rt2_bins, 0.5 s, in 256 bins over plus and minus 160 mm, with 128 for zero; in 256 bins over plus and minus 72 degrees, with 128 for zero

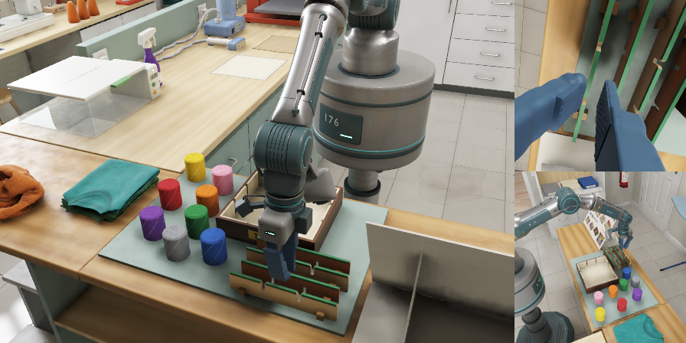R 698 266 98, -1 0 -100, -95 -32 1, 16. Base. Camera 1172 685 703, -59 -60 -53, -70 72 -4

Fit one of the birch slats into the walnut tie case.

0 129 128 123 128 128 129 211 128 128 128
